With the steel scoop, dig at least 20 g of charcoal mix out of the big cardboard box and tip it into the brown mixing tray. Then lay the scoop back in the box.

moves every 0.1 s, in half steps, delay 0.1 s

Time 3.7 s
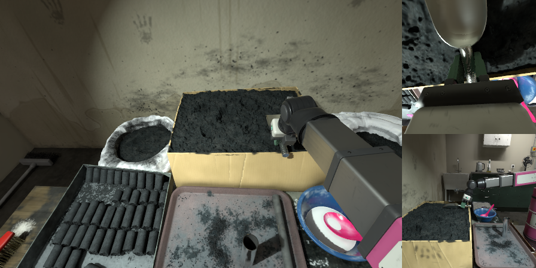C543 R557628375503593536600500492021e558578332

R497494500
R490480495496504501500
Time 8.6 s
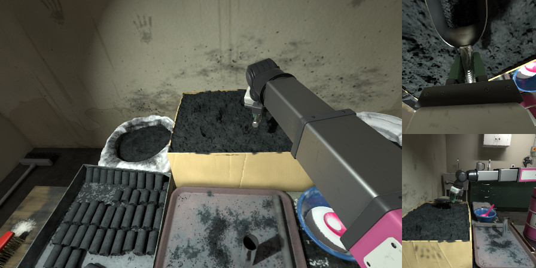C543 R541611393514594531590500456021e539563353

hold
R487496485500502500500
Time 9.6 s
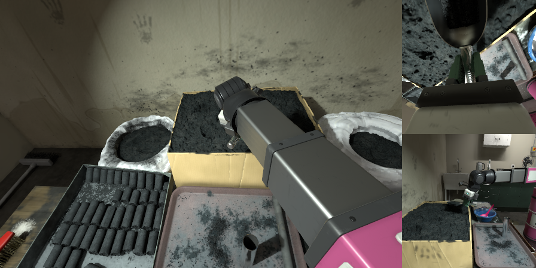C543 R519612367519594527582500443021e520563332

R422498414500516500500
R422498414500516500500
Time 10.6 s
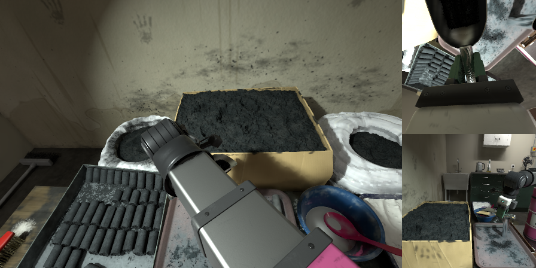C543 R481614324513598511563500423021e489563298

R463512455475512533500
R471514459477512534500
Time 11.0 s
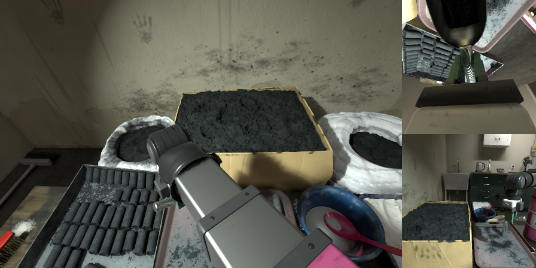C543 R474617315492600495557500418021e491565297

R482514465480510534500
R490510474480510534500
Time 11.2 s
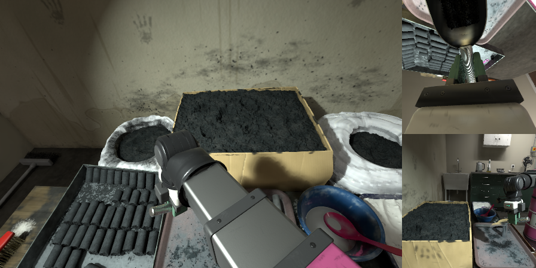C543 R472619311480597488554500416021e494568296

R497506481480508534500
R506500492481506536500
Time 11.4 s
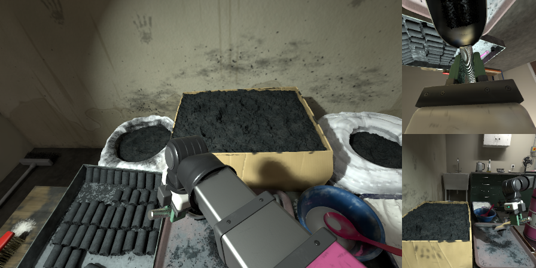C543 R471620308469593482551500414021e498570295

R510492499481506536500
R515488508481504536500
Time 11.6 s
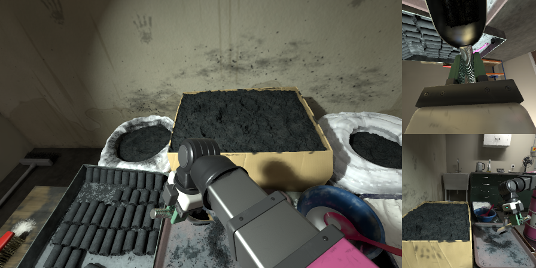C543 R471620307457587476549501413021e503573297

R520488514481504536500
R525488516482504534500
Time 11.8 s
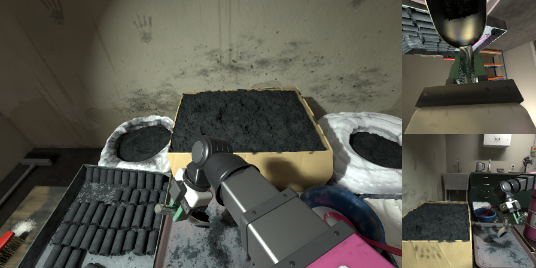C543 R472619308449581472548500412021e509575299

R527490516482504534500
R527494516482502534500
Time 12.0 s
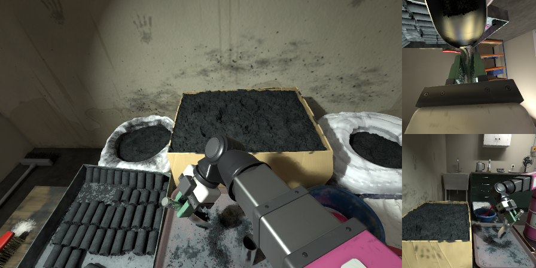C543 R475618310437570467546500411021e515578302

R529496517482502537500
R530498516482502537500
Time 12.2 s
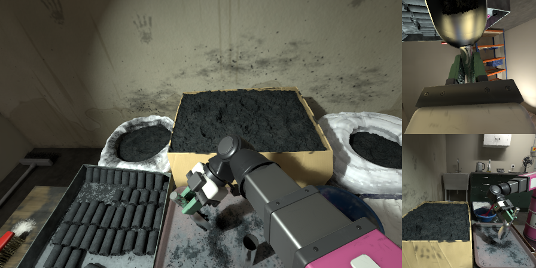C543 R478618311429560464546500411021e520582305

R532498518482504537500
R533502516482502534500
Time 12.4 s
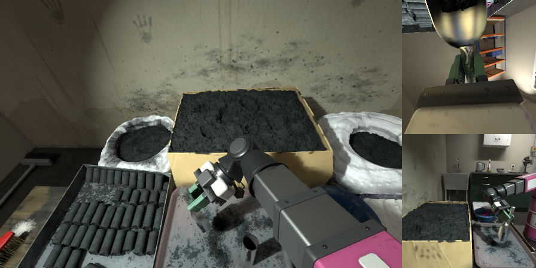C543 R480618313423550462545500411021e526587308

R533502516484502536500
R532506515484502536500
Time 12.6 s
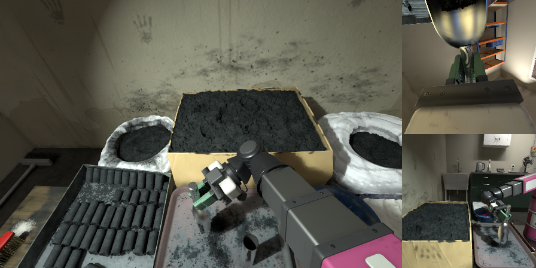C543 R484618315416535459544500410021e531592311

R532508515484502536500
R525510510487502530500
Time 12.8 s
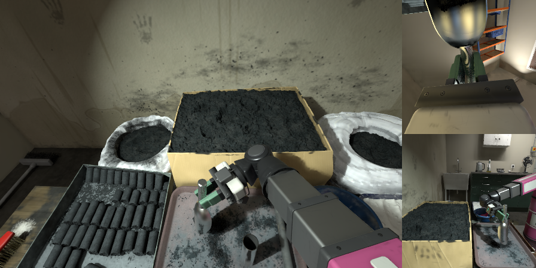C543 R487619316412522458543500410021e535598313

R519510507490502522500
R510504505495500512500
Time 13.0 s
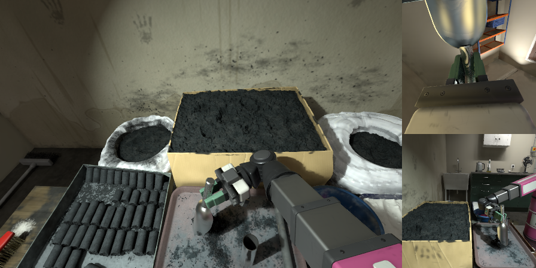C543 R489620317410511459542500409021e538605315

hold
R501498501499500501500
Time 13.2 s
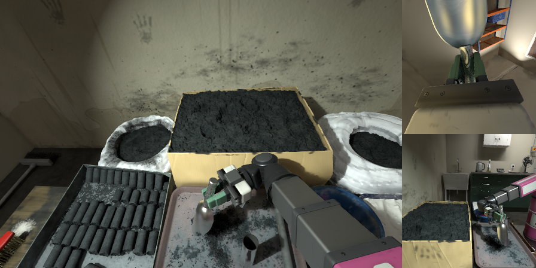C543 R490621318409507458542501409021e540608315

hold
hold
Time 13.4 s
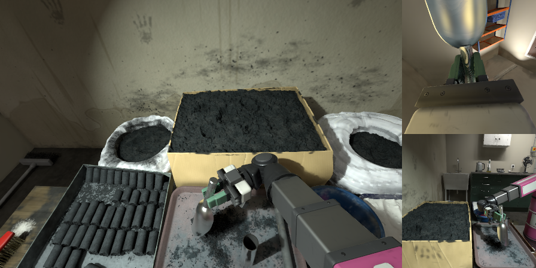C543 R490621318409506458542500409021e540608315

hold
hold
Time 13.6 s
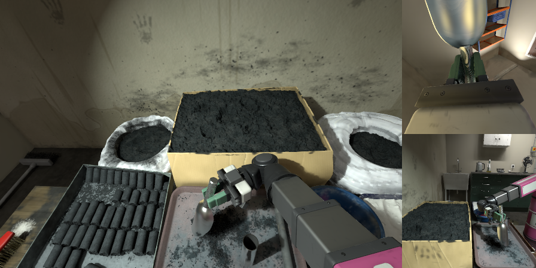C543 R490621318409506458542500409021e540608315

hold
hold
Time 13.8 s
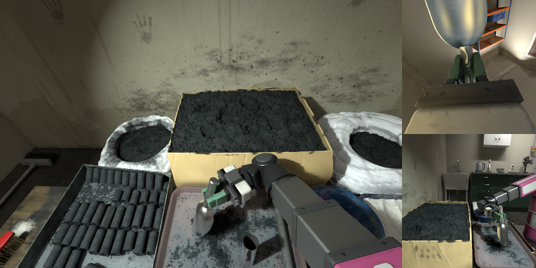C543 R490621318409506458542500409021e540608315

hold
hold
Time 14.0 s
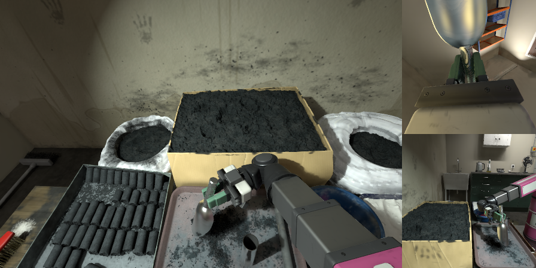C543 R490621318409507458542500409021e540608315

hold
hold
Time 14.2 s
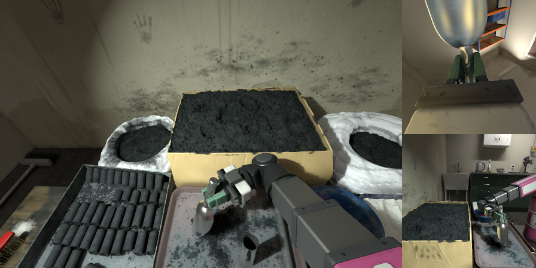C543 R490621318409507458542500409021e540608315

hold
R498482507502496493500
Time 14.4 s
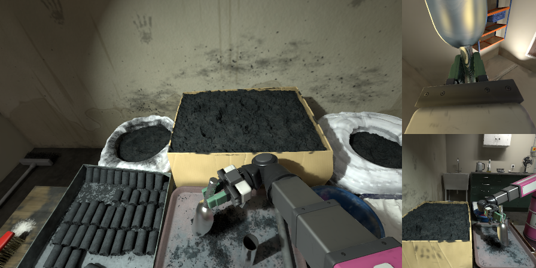C543 R490621318409507458542500409021e540608315

R495464515507492486500
R491444524511486477500
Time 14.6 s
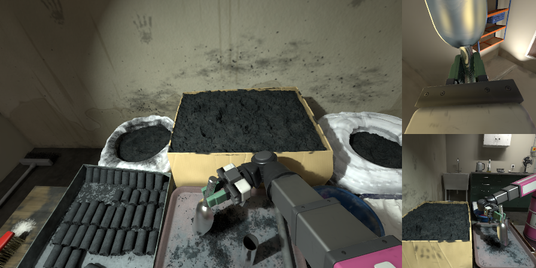C543 R490619318410510457543500410021e539607316

R491434526515484471500
R491428526516482470500
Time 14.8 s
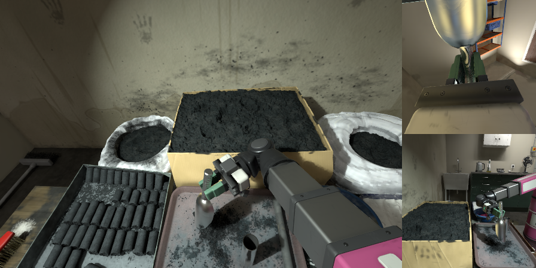C543 R489615320413516454546500411021e537599319

R493430525517482471500
R494434524520482471500
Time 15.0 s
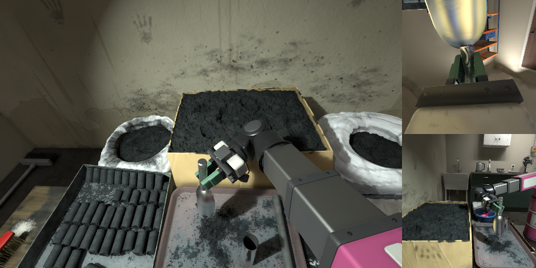C543 R488607323420532449553500415021e534588323

R494438521520482471500
R496442517520482471500
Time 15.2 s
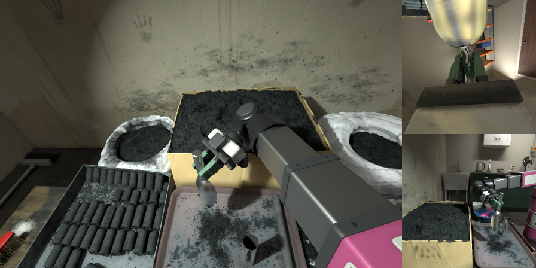C543 R487600326427543447558500419021e531578327

R500446516521482473500
R503448513524482473500
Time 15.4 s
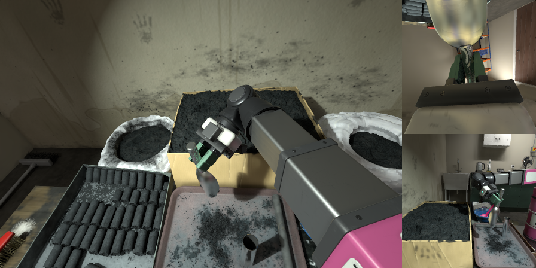C543 R487595327435554447563500423021e527568329

R505452512524482473500
R509456510524482473500
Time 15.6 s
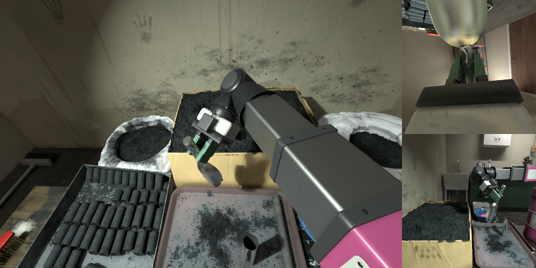C543 R487590329444565448568500427021e523559330

R516464512524482476500
R523472514525480477500
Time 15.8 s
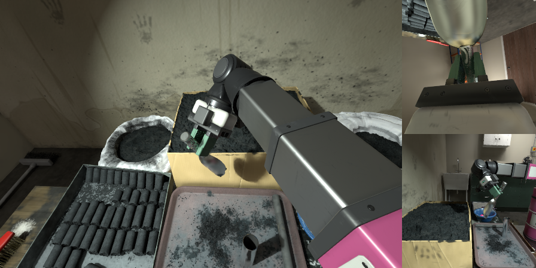C543 R488586330454574451573500431021e520552330

R531484520525480477500
R542498529528480478500
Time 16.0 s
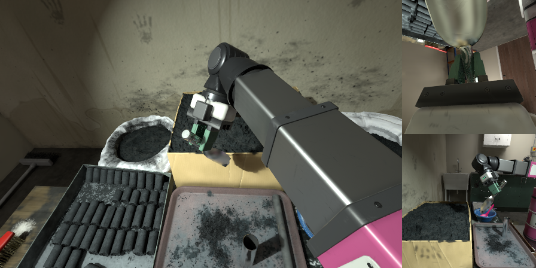C543 R491584331463581455577500437021e518546330

R552510537530480479500
R561522545528480480500
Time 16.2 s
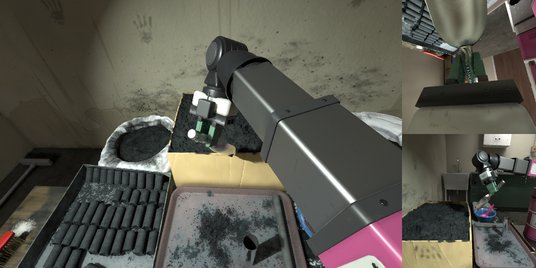C543 R495584335472588461581500442021e517543330

R569532551528480480500
R576538556529478482500
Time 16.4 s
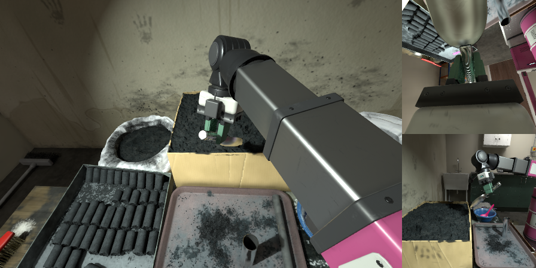C543 R499586338478592466584500446021e518542331

R580542557531478483500
R584544559532478485500
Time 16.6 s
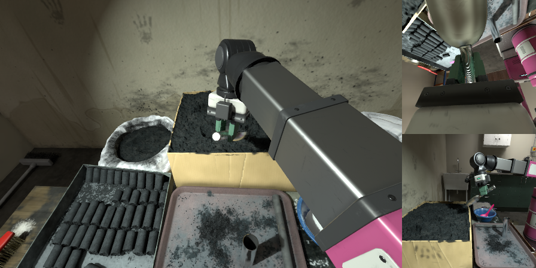C543 R508591345488597477589500455021e521544332

R588546561533478486500
R591548564533478486500
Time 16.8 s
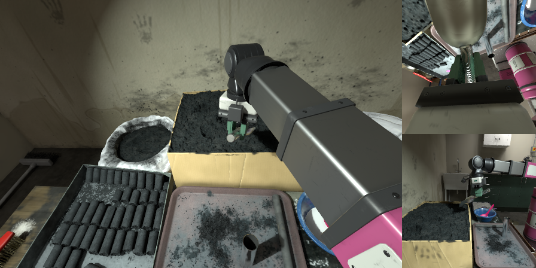C543 R517595351494599487592500462021e526547333

R592548568532480488500
R592548568533480489500
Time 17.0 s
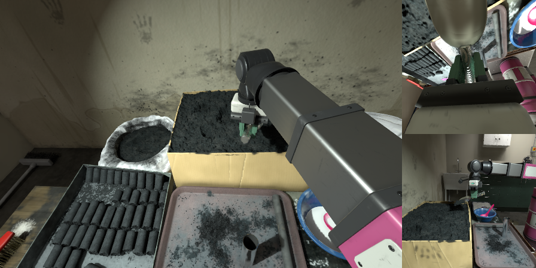C543 R526600358499600498595500469021e531550334

R592548568533480492500
R591546569532482493500
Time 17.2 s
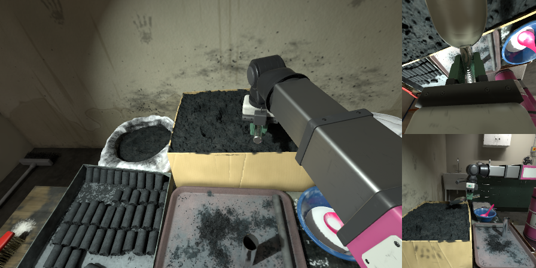C543 R535605364502600509597500476021e537555335

R588546569530482495500
R581548567529484493500
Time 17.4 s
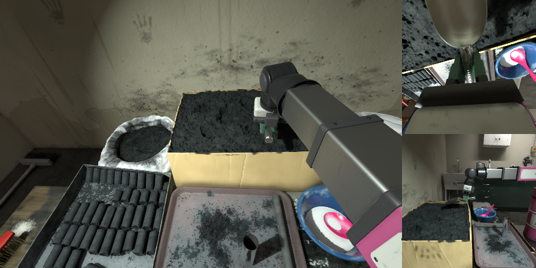C543 R544610371503598519598501482021e544559337

R571550562527486495500
R551552551521490497500
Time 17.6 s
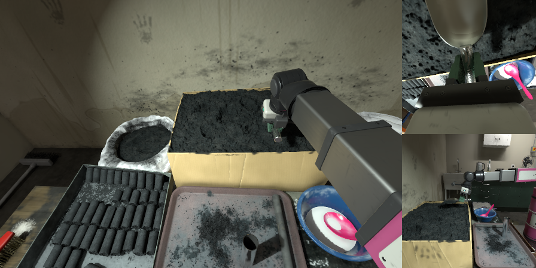C543 R551615378504596528599500488021e551565339

R533554537517494498500
R517552525513498499500
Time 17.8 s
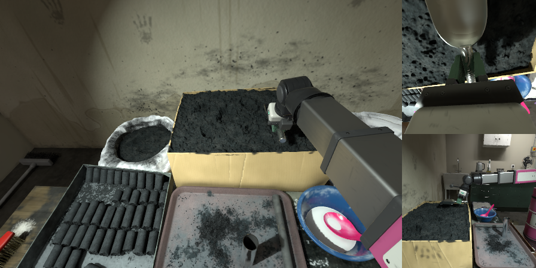C543 R556620383503594535600500491021e556570341

R509544516508500501500
R502526509
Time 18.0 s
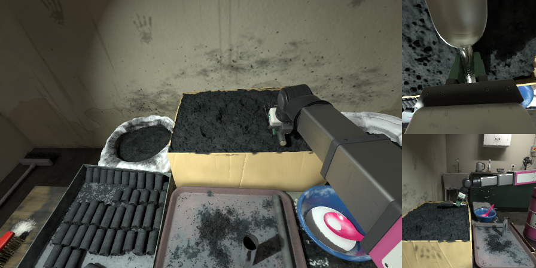C543 R557626385504592539600500492021e558576341

hold
hold
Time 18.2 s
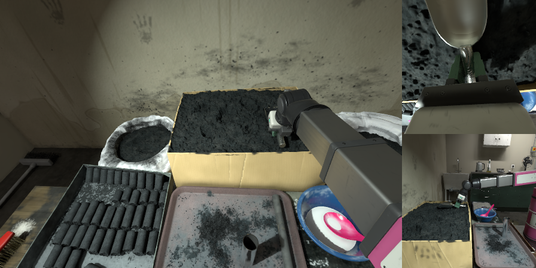C543 R558628386503592540600500491021e558579342

hold
hold
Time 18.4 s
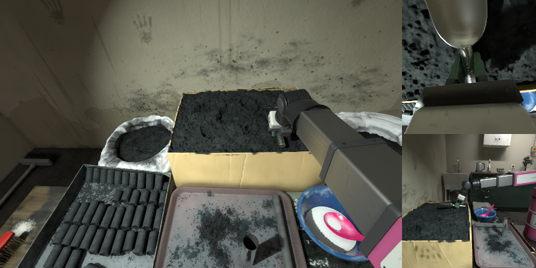C543 R558628386503592540600500491021e558579342

hold
R500498500501500499526
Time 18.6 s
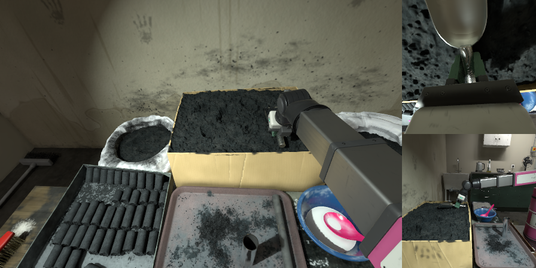C543 R558628386503592539600500491021e558579342

hold
hold
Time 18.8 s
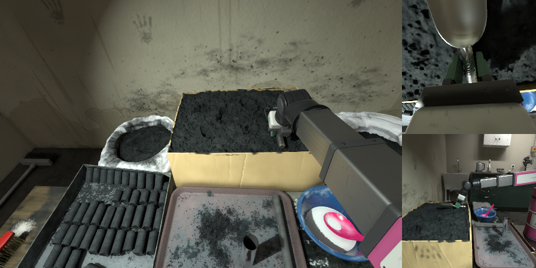C543 R557628386504592540600500491044e558579342

hold
R500488497
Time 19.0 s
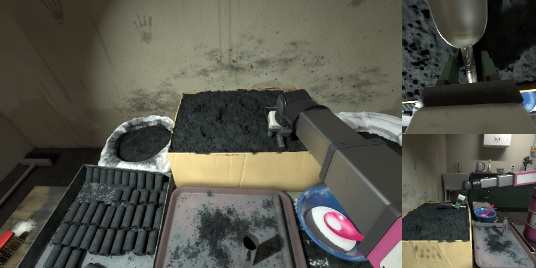C543 R557628386504592540600500491047e558579342

R501472489
R499446477
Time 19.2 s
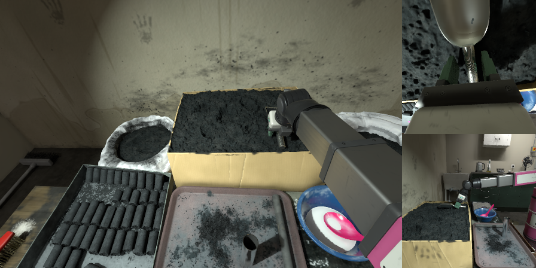C543 R557627385504592540600500491047e558579341

R498424467
R497408460
